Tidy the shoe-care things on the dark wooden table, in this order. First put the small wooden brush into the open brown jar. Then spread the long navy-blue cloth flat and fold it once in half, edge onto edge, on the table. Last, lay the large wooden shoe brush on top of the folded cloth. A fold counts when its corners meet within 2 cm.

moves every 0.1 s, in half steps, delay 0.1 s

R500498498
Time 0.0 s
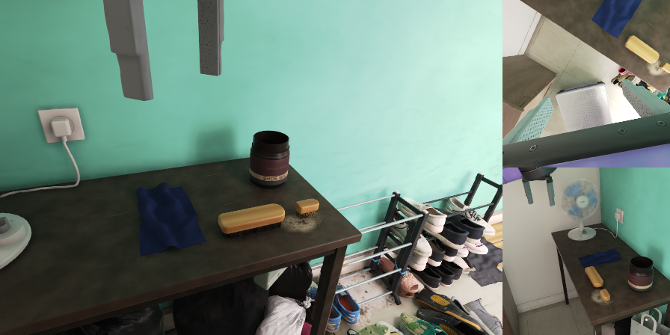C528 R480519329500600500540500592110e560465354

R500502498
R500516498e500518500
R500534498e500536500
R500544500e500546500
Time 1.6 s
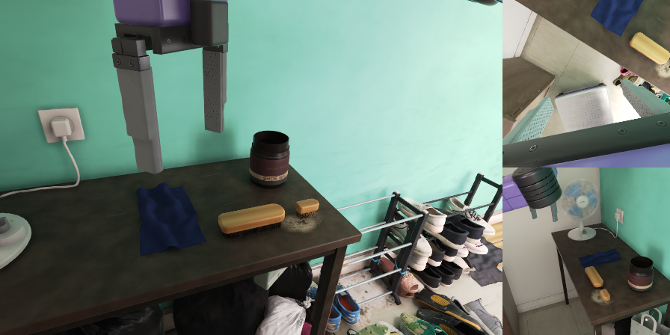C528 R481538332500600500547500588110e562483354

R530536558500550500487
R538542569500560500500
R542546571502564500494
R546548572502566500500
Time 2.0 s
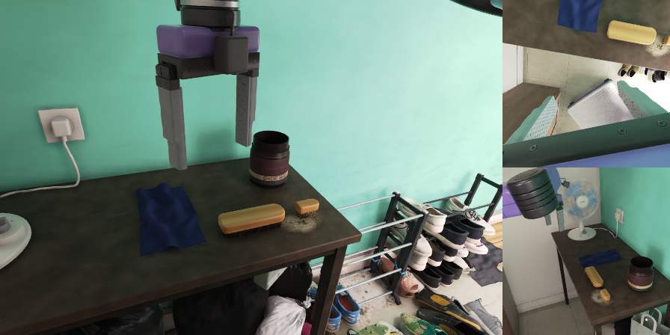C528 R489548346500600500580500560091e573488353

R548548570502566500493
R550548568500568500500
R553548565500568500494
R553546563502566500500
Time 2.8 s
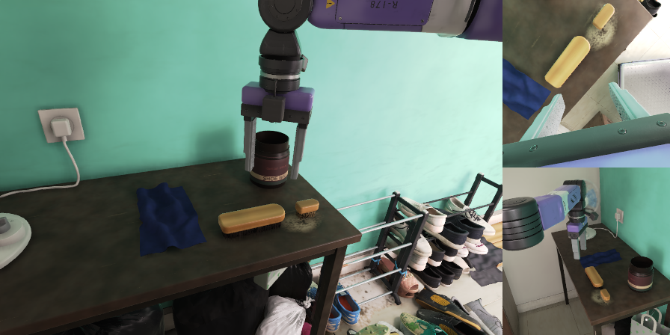C528 R513570374500600500592500460066e594499347

R560546541500566500494
R555548545500566500500
R555548549502566500495
R550548552502560500500
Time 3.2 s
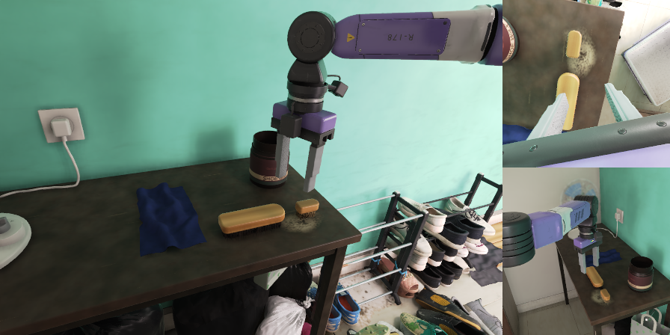C528 R526582385500600500560500420055e600505343

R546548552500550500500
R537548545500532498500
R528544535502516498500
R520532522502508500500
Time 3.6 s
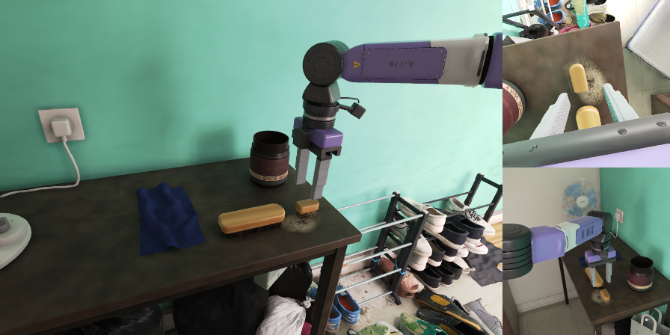C528 R534593395500600499536499407055e600511343

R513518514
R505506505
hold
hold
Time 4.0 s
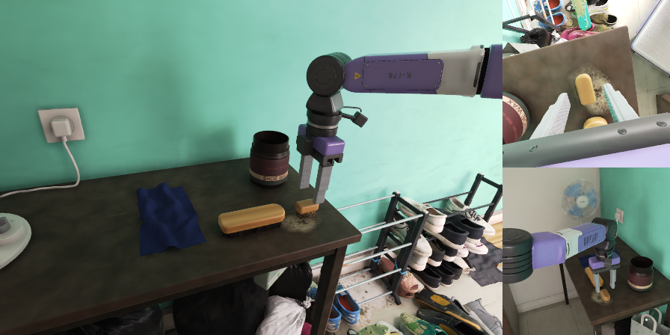C528 R536596397500600500535500406055e601513343

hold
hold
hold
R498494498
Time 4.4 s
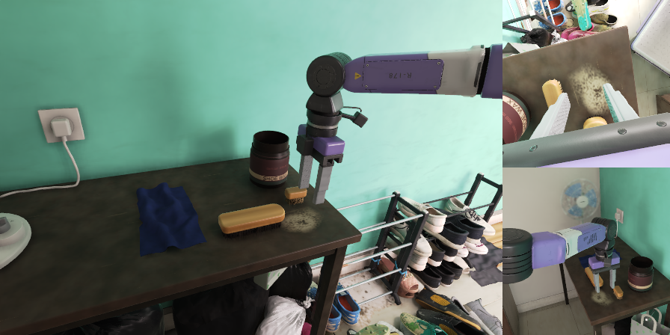C528 R536595397500600500535500406055e601513343

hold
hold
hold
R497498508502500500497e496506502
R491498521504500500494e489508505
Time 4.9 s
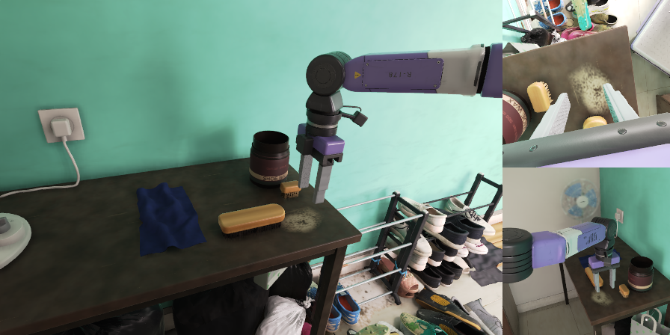C528 R536595397500600500535500406055e600513343

R485500539508502503500
R481500556510504503496
R479500562512504503500
R477500560512502503500
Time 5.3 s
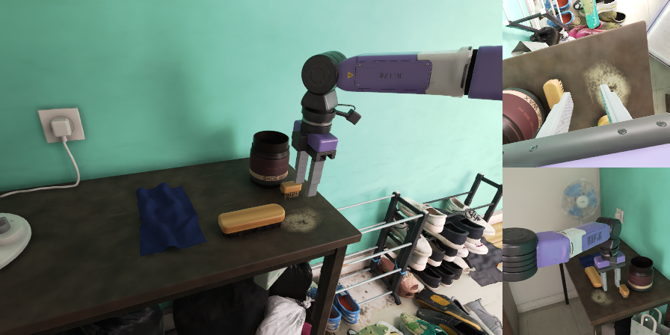C528 R532596407498600506534506406045e594514346

R483498544510502503500
R491498527
R497496512504500500500
R498496504
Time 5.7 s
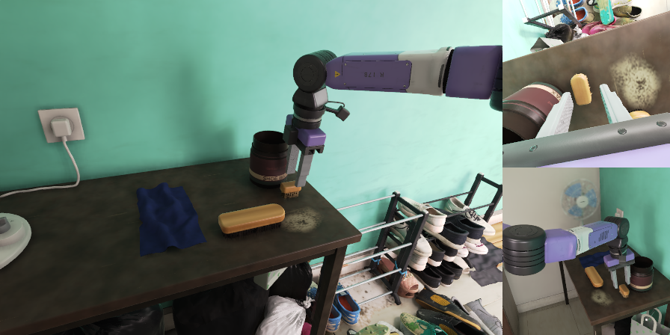C528 R529596416496599511532511406045e590515348

hold
hold
R500504498
R500510500500498500500
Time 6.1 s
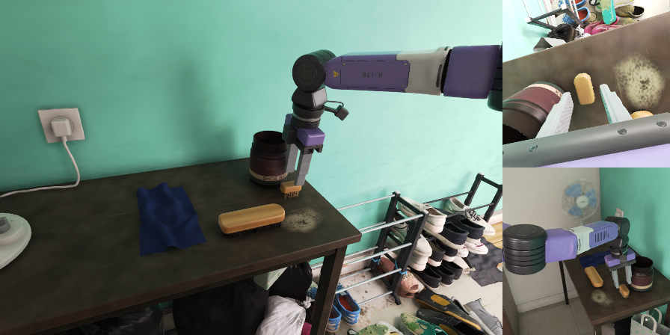C528 R529596416496599511532512406045e590515348

R498516500500496500500
R498522502
R500524502500498500500
R500520502
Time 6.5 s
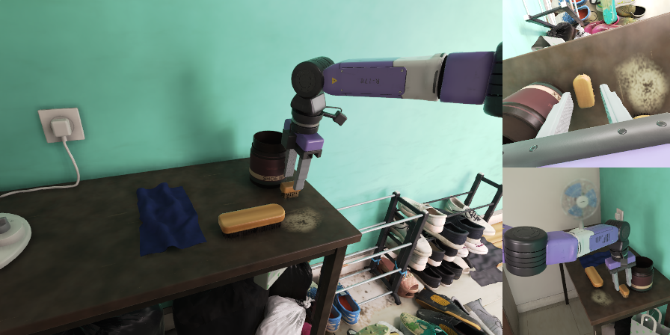C528 R529601417496599511534512407045e589518348

R500512502
R500508500
hold
hold
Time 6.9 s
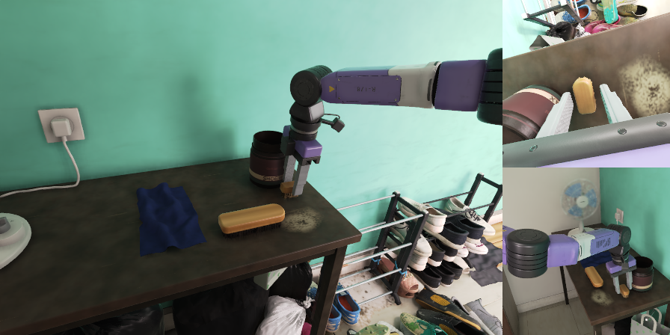C528 R529604417496599511535512407045e588519348

R500496498502500500472
hold
hold
hold
